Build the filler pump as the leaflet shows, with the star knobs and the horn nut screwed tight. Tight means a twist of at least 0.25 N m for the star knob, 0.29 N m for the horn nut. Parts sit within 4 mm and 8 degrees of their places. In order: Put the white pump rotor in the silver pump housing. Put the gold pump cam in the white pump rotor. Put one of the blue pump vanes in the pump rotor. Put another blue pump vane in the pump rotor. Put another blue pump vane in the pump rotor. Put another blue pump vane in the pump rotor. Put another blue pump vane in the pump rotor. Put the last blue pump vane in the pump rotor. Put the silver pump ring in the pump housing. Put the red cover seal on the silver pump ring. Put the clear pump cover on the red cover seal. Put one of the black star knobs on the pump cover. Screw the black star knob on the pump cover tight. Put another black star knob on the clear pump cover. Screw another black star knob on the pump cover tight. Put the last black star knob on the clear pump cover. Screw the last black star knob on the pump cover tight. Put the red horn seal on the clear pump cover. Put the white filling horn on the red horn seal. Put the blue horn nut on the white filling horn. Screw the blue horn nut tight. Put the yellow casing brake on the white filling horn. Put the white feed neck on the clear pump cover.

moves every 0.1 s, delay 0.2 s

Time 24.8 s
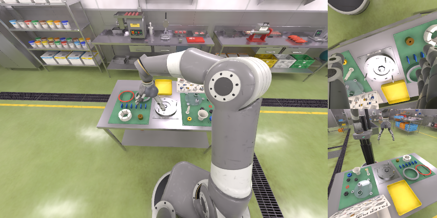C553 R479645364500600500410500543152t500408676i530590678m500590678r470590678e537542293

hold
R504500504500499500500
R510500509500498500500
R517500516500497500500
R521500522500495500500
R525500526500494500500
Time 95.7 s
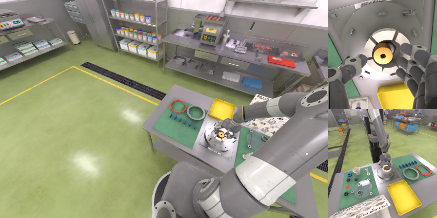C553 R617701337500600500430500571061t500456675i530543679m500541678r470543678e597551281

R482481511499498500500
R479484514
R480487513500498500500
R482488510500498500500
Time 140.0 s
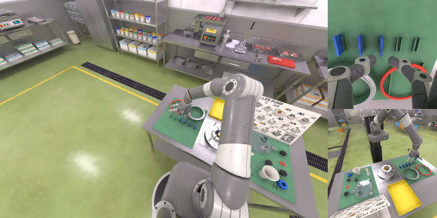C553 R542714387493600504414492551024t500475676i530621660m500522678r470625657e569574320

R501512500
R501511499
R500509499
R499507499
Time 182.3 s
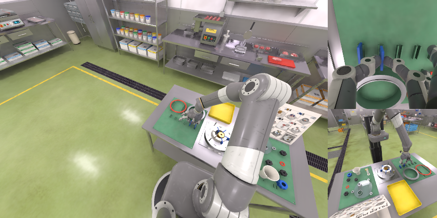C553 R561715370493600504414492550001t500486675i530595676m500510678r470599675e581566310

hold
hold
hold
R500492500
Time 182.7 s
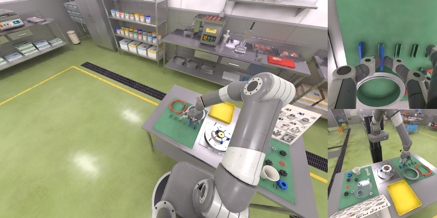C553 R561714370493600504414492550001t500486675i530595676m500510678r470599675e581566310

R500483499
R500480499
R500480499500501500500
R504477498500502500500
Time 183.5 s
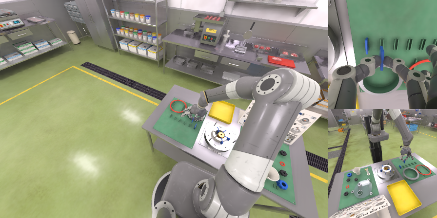C553 R565697367493600505417491555001t500486675i530595676m500510678r470599675e581554299

R527486478500510501500
R528487477500511501500
R528488477500511500500
R528491477499510500500
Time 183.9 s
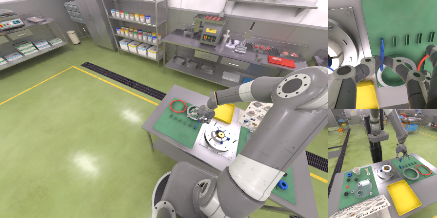C553 R576691357493599507426490567001t500486675i530595676m500510678r470599675e584547288

R527494477499509500500
R528498477500509500500
R529501476500509500500
R529503476500509500500
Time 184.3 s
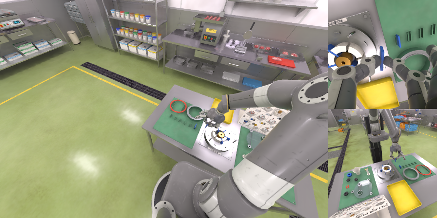C553 R589688347494599508437490577001t500486675i530595676m500510678r470599675e586543279

R529504477500509500500
R527507478500508500500
R522511483500506500500
R515520489499504500500
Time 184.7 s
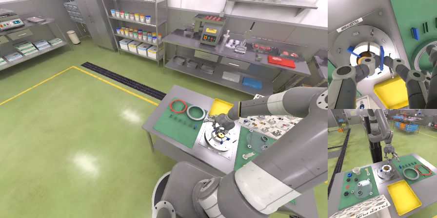C553 R601690336495599509448489585001t500486675i530595676m500510678r470599675e590542273

R509526494499503500500
R503521499
R500511499
R499505500
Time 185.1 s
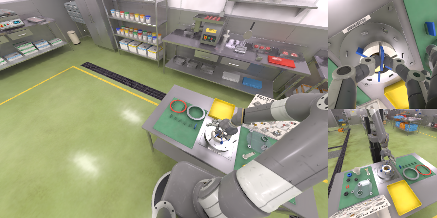C553 R605699333495599509452490587001t500486675i530595676m500510678r470599675e595547276

R500503500
R501502501
hold
hold
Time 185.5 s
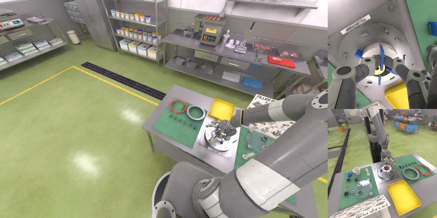C553 R606701333495599509452490587001t500486675i530595676m500510678r470599675e595548277

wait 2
R499501500
hold
R499501499
R499501499
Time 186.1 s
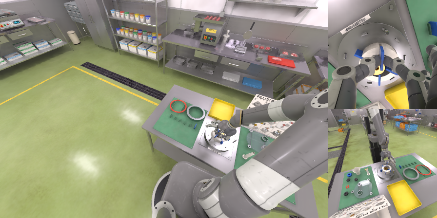C553 R605701333495599509452490587001t500486675i530595676m500510678r470599675e595548278

R499501500
R499501500
hold
hold
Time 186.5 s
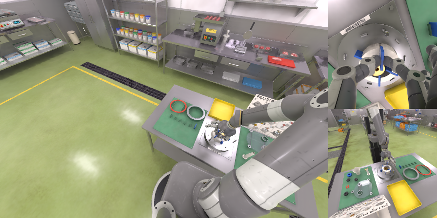C553 R605702333495599509452490587001t500486675i530595676m500510678r470599675e595548278

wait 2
R500501500
hold
R500502500
R500502500501500500500
R500503500
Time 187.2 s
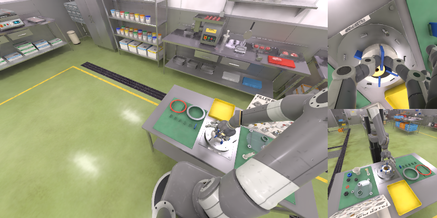C553 R605702333495599509452490587001t500486675i530595676m500510678r470599675e596549279

hold
hold
hold
R500501500
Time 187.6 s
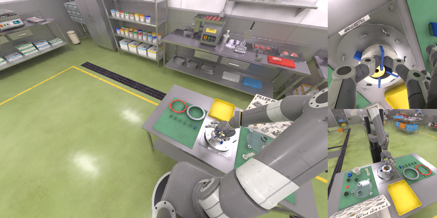C553 R605703333495599510452489587001t500486675i530595676m500510678r470599675e596549279

R500503500
R500504500
R500504500
R501504500
R501503500
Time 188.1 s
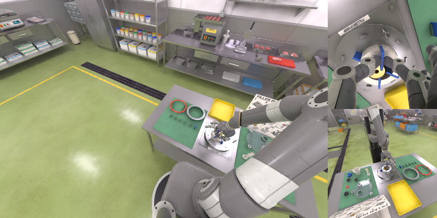C553 R605705333495599510452489587001t500486675i530595676m500510678r470599675e597550280

R501503501
R501502501
hold
hold
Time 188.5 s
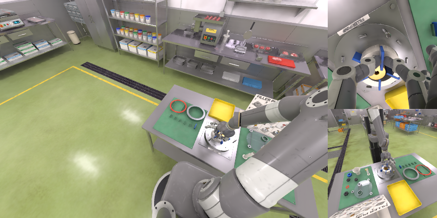C553 R605706333495599510452489587001t500486675i530595676m500510678r470599675e597551280

Rt500506498m500489495r500499500
Rt500502499m500496498
Rt500499500m500501500r500501500
Rt500498500m500502500r500501500
